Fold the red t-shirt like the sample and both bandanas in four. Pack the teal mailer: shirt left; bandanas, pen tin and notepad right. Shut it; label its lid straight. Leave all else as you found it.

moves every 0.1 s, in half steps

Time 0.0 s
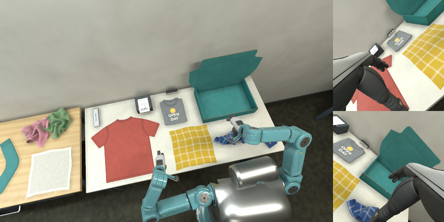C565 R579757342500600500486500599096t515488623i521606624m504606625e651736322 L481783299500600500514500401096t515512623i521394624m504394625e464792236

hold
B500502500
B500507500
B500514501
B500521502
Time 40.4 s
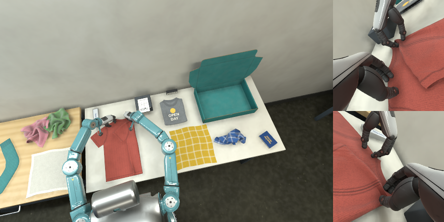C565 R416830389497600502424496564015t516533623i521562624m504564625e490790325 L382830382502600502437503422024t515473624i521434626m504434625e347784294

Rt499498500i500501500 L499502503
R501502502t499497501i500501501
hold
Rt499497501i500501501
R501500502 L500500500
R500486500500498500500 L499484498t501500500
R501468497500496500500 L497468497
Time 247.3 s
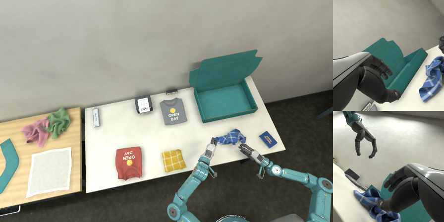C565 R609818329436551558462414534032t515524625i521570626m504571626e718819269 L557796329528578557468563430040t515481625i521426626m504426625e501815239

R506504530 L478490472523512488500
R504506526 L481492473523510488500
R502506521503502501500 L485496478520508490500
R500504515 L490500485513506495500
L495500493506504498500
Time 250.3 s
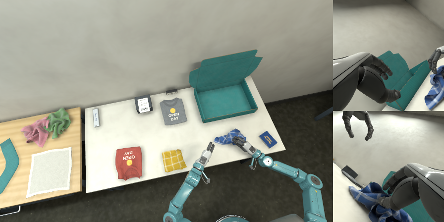C565 R601821343436550559463413534016t515531625i521561626m504563626e706823275 L554794324538565566468576444040t515481625i521426626m504426625e495821227

Rt500505500i500493500m500494500
Rt500505500i500493500m500494500
Rt500506500i500493500m500494500
Rt500506499i500493499m500494499
Rt500506499i500492498m500494499
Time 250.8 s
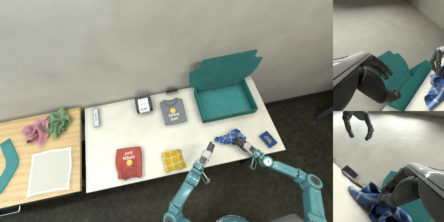C565 R601821343436550559463413534000t515538625i521552626m504554625e706823275 L554794324538565566468576444040t515481625i521426626m504426625e495821227

Rt500506499m500494499
Rt500505500m500495500
Rm500495500
Rt501506498i499495498m500498499
Rt502511496i499492497m501497498
Rt502513495i499491496m501496497
Rt502513496
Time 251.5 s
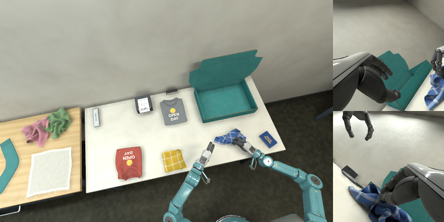C565 R601821343436550559463413534000t515539625i522549625m504550626e706823275 L554794324538565566468576444040t515481625i521426626m504426625e495821227

Rm500496498
Ri498492497
hold
hold
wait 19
R503486501497500499500e506474509
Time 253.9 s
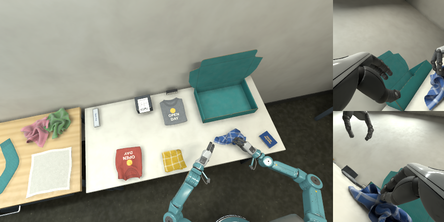C565 R601821343436550559463413534000t514539625i522549625m504550626e706823275 L554794324538565566468576444040t515481625i521426626m504426625e495821227

R503470501497500497500e510452515
R504450499496500495500
R504440499495500493500
R506430500495500493500
R508428499493500494500
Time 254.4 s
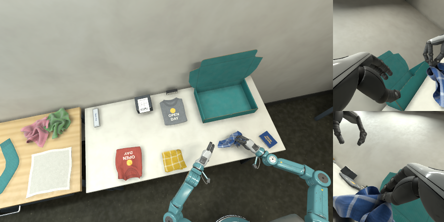C565 R602808343439555557460416537000t514539625i522549625m504550626e709806279 L554794324538565566468576444040t515481625i521426626m504426625e495821227

R508426499494500496500
R510426498496500495500e508414499
R512428497496500495500
R514426497496500495500
R514428497496500495500
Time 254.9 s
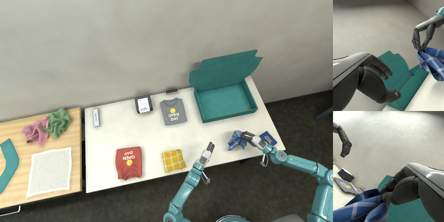C565 R605788342441560555456420540000t514539625i522549625m504550626e711785279 L554794324538565566468576444040t515481625i521426626m504426625e495820227

R514428497496500495500
R516428496496500495500
R514428497496500495500e499412470 Le498500501
R513428495497500497500e495416467
R512426497497500497500
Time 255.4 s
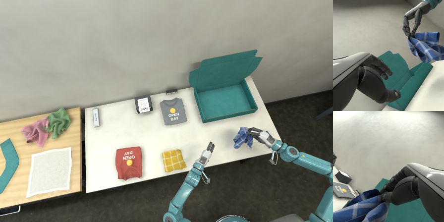C565 R609769341443564552453423543000t514539625i522549625m504550626e712764272 L554794324538565566468576444040t515481625i521426626m504426625e495820227

R512428497
R512428497
R511430496e484438461
R511430496e483440457
R510436498e483454468
